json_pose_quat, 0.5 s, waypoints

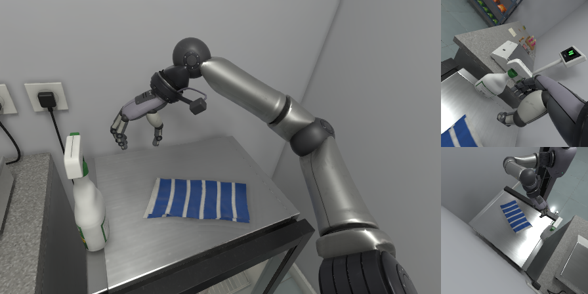R 505 -291 1138, 3 -1 -100, 80 60 2, 49, tips 13 9 104, 18 70 105, 3 70 105, -10 71 102. Camera 262 38 1433, 17 -79 -58, -94 -31 15
{"arm": {"position": [0.505, -0.291, 1.138], "rotation": [0.014, 0.447, 0.895, 0.004], "gripper": 0.049, "thumb": [0.013, 0.009, 0.104], "index": [0.018, 0.070, 0.105], "middle": [0.003, 0.070, 0.105], "ring": [-0.010, 0.071, 0.102]}}

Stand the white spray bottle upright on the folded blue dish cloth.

{"arm": {"position": [0.572, -0.217, 1.186], "rotation": [0.002, 0.410, 0.912, 0.005], "thumb": [0.013, 0.008, 0.104], "index": [0.018, 0.071, 0.105]}}
